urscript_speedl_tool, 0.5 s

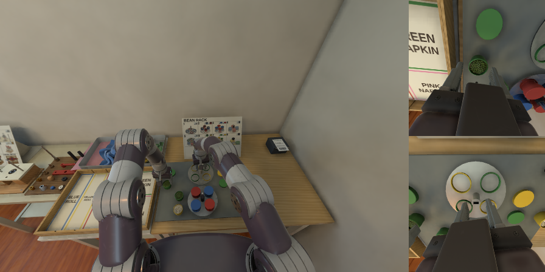R -21 787 530, 0 100 0, 97 0 23, 41. L -233 793 438, 0 100 0, 100 0 -3, 62. Base. Camera 862, 0 69 72, 100 0 0

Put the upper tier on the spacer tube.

speedl(in_tool([0.002, 0.001, 0.028, 0.00, 0.00, 0.00]), a=5) # right
rq_move(145) # right
speedl(in_tool([0.000, 0.000, 0.000, 0.00, 0.00, 0.00]), a=5) # left
rq_move(86) # left
set_base([0.000, 0.000, 0.000])
